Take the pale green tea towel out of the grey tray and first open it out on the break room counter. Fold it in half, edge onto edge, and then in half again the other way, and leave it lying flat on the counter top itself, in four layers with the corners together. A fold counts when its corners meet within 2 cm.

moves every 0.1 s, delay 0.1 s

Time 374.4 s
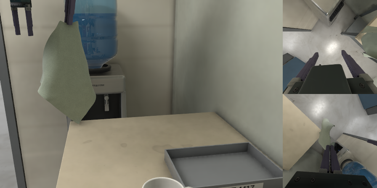C518 R440514485479597515427474563002e482473430 L380527531500600500581500441080e326464544

R522505487
R523507486501499499500
R525509485501499499500
R526511485
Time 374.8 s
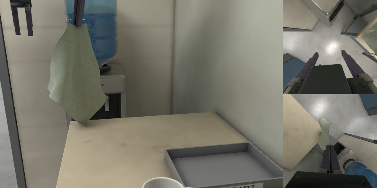C518 R449516479479597515426474562002e483467418 L380527531500600500581500441080e326464544

R526514485500499500500
R525517485500498500500
R525519485
R524522485500499499500
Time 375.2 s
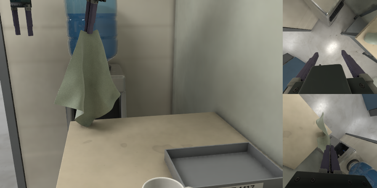C518 R459522473479597515425474560002e482459409 L380527531500600500581500441080e326464544

R523525485
R522526485500499499500
R522527486
R522527486501499500500
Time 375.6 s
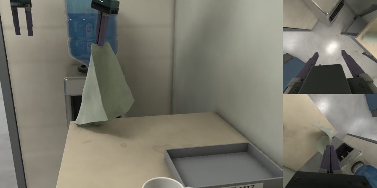C518 R468532467479597515424474559002e481457405 L380527531500600500581500441080e326464544

R522527486
R523527486500499499500
R523527486
R522526487500499499500
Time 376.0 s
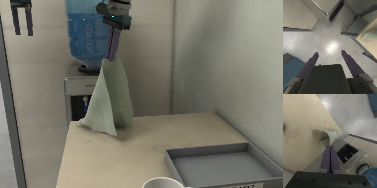C518 R477543461479597515423474558002e480459405 L380527531500600500581500441080e326464544

R522525487
R521525487500499499500
R521524487500499499500
R520524488
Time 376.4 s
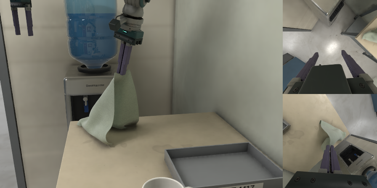C518 R486553456479597515422474557002e479464406 L380527531500600500581500441080e326464544

R519523489500499500500
R518521490
R516520490500499499500
R515519491
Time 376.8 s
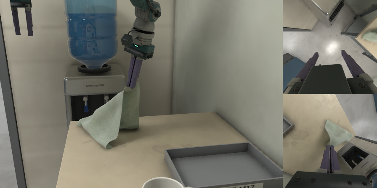C518 R493562452478596515421474556002e478471409 L380527531500600500581500441080e326464544

R514518492500499499500
R512515493
R510513494
R506508496
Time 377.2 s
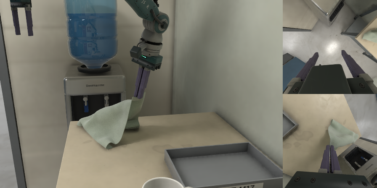C518 R498569448479597515421474555002e477476414 L380527531500600500581500441080e326464544

R503503499
hold
hold
hold
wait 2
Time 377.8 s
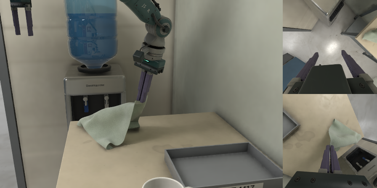C518 R499571448479597515421475555002e476477415 L380527531500600500581500441080e326464544

hold
L500502500
Re502500497 L500504500e500503501
L500507500e500506501
R500499500e503501493 L500508500e500508501
R500499500501499501500e502502493 L500510500e500510500
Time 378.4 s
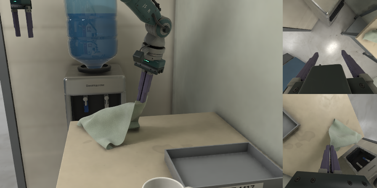C518 R499571448480597515420475555002e477477413 L380529531500600500581500441080e326466544

R500499500e502503493 L500512500e500512500
Re503503492 L500514500e500515500
Re503503491 L500516500e500517500
Re503503491 L500518500e500518500
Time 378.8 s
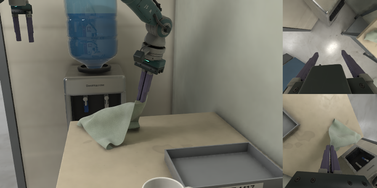C518 R499571448479597515420474554002e478479410 L380535531500600500581500441080e326471544

Re503504491 L500519500e500519500
Re503504492 L500521500e500521500
Re503505492 L500522500e500523500
Re502505492 L500523500e500523500
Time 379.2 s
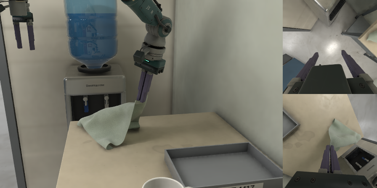C518 R499571448479597515420474554002e480480407 L380543531500600500581500441080e326480544

Re502505493 L500523500e500523500
Re502505494 L500524500e500523500
Re501505494 L500525500e500524500
Re500506494 L500524500e500524500
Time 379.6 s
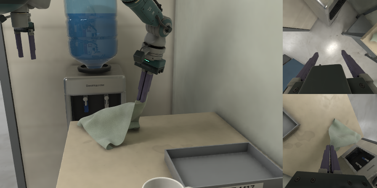C518 R499571448479597515420474554002e480482404 L380553531500600500581500441080e326489544

Re500506495 L500524500e500524500
Re500506495 L500524500e500524500
Re499506496 L500523500e500524500
Re499507496 L500523500e500523500
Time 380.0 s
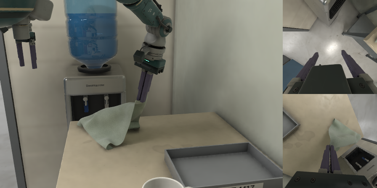C518 R499570448479597515420474554002e480485402 L380562531500600500581500441080e326499544

Re499507496 L500522500e500522500
Re498507497 L500521500e500522500
R500500500500500500500e498507497 L500519500e500521500
Re498507497 L500518500e500519500
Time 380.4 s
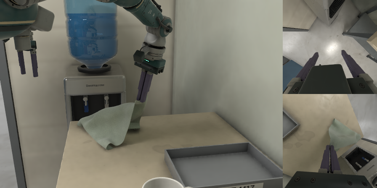C518 R499571448479597515420474554002e480487401 L380571531500600500581500441080e326508544

R500501500e498507498 L500516500e500516500
Re498507498 L500514500e500514500
Re498506499 L500513500e500513500
Re499505499 L500510500e500510500
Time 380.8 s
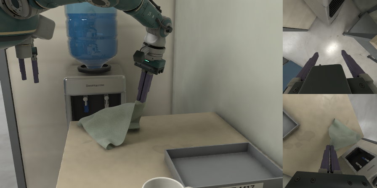C518 R499571448479597515420474554002e479490400 L380577531500600500581500441080e326514544

Re499504499 L500508500e500508500
L500506500e500506500
L500504500
L500502500
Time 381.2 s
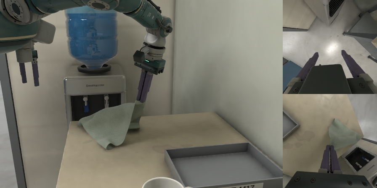C518 R499571448479597515420474554002e479491400 L380579531500600500581500441080e326516544

hold
hold
hold
R505504497
R512507493500499499500
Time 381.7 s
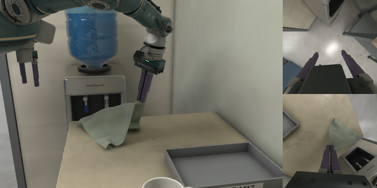C518 R500571447479597515420474554002e479491400 L380580531500600500581500441080e326516544

R517511490500498499500
R519513489499498498500
R520515489499498498500
R522516489499498498500
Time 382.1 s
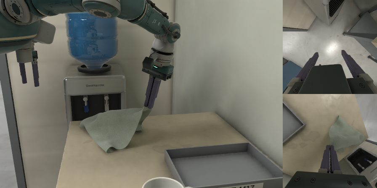C518 R507576443480597514418476553002e480497401 L380580531500600500581500441080e326516544

R523518488499497498500
R523520489
R523522489499499497500
R523522490498499496500
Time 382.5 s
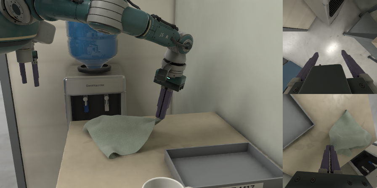C518 R516584438481597513417477550002e481507405 L380580531500600500581500441080e326516544

R521523489498499496500
R519524491498500496500
R516525492498500496500
R514523494498500497500
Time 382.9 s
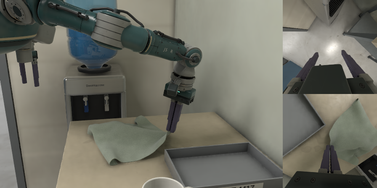C518 R523593434486598511416482551002e482516412 L380580531500600500581500441080e326516544

R511520495498500497500
R509517497498500497500
R506511498
hold
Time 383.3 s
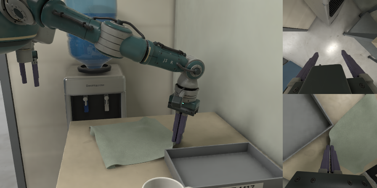C518 R527600433488599509415485551002e483521419 L380580531500600500581500441080e326516544

hold
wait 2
R500500500500500500514
R500500500500500500510
hold
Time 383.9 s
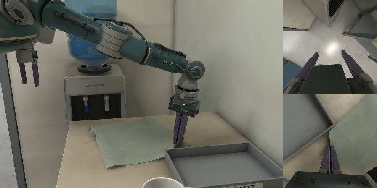C518 R527600433489599508415486551002e483521419 L380580531500600500581500441080e326516544

hold
hold
hold
hold
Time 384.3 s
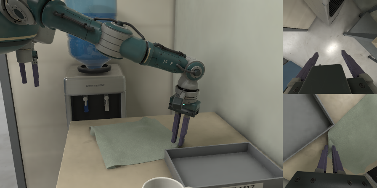C518 R527600433489599508415486551012e483521419 L380580531500600500581500441080e326516544

hold
R500499500500500500513
hold
R500497499500500500524
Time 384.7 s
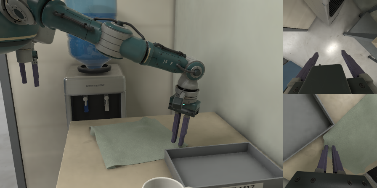C518 R527600433489599508415486551012e483521419 L380580531500600500581500441080e326516544

R500495499
R500490499500500500523
R499484500
R498478500500500500507
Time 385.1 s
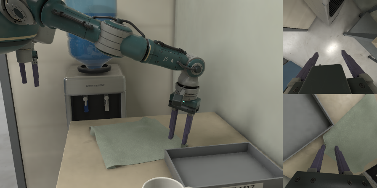C518 R527596433489599508415486551038e483518416 L380580531500600500581500441080e326516544

R496474499
R493472498499500499500
R490473497498500497500
R485475497497500495500
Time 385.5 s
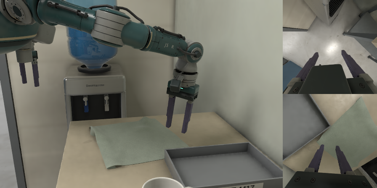C518 R525586432491599507415489551040e482509406 L380580531500600500581500441080e326516544

R480478497496500495500
R477482498496500495500
R477487497497500496500
R482492497498500497500
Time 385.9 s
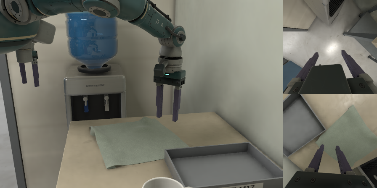C518 R516578431499600501414499551040e479491400 L380580531500600500581500441080e326516544

R491496499
hold
hold
hold
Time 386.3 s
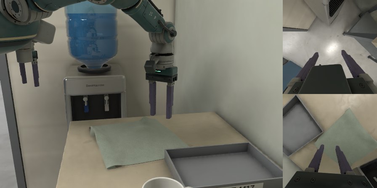C518 R514577431500600500414500551040e478488400 L380580531500600500581500441080e326516544

R496502504500496500504
R491504508500492500508
R487506512500489500500
R486508513500487500513
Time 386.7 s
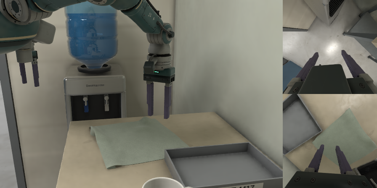C518 R511578434500600500410500543044e478488400 L380580531500600500581500441080e326516544

R485510514500485500500
R484511515500484500507
R484513515500482500500
R484514515500482500506
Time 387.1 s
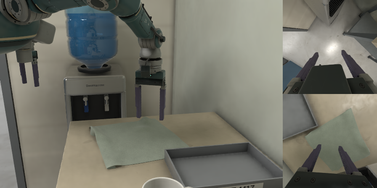C518 R505583439500600500403500523060e479492400 L380580531500600500581500441080e326516544

R484516514500481500500
R486516513500481500506
R487517511500480500500
R489518510500480500506
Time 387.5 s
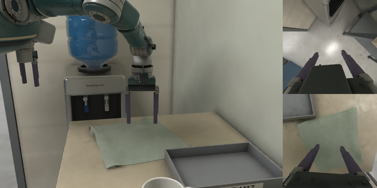C518 R499589445500600500400500496072e480500401 L380580531500600500581500441080e326516544

R490519509500481500500
R491519508500482500500
R493518505500486500500
R494517504500491500500
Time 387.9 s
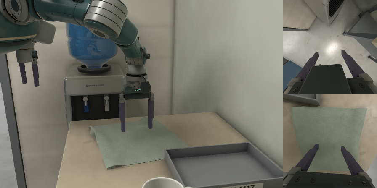C518 R495597448500600500404500472078e480508403 L380580531500600500581500441080e326516544

R495517503
R496517503
R497516502
R498514501
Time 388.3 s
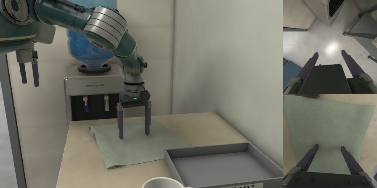C518 R494604449500600500405500468078e479514404 L380580531500600500581500441080e326516544

R500508500
R500503500
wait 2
R502502501
R506502502
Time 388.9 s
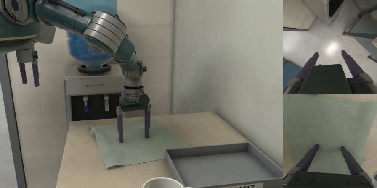C518 R494605449500600500405500468078e479515405 L380580531500600500581500441080e326516544

R509503504
R510503505
R511503505
R513503505
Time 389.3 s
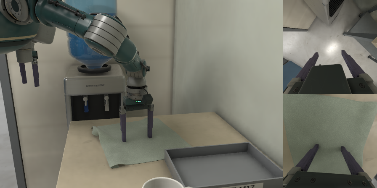C518 R497605450500600500405500468078e479518406 L380580531500600500581500441080e326516544

R514503505
R513503506
R512503506
R512503505
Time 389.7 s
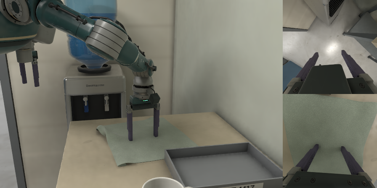C518 R502605453500600500405500469078e479520409 L380580531500600500581500441080e326516544

R512503505
R511503505
R509503505
R507503503
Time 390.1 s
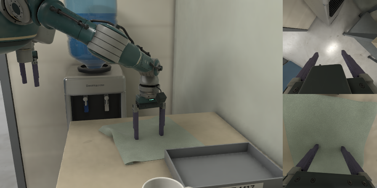C518 R507605454500600500405500469078e480523412 L380580531500600500581500441080e326516544

R504503502
hold
hold
hold
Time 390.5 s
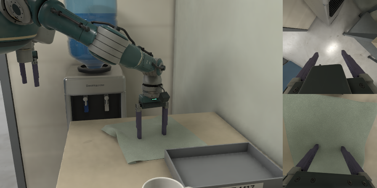C518 R509605455500600500405500468078e480523413 L380580531500600500581500441080e326516544

R496503500
R491503499
R487503499
R484503499500501501500
R483503499
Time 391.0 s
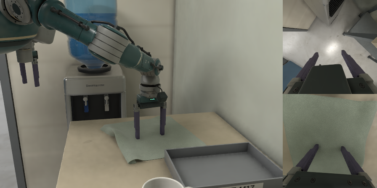C518 R506605455500600500405500469078e479522411 L380580531500600500581500441080e326516544

R481503499500501500500
R480503498500501500500
R479503499
R478503499500501501500
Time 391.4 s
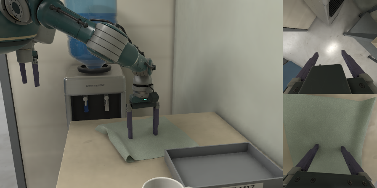C518 R499605455501600500405500470078e479521409 L380580531500600500581500441080e326516544

R478503499500502501500
R477503498
R476503498500501500500
R475503498500501500500
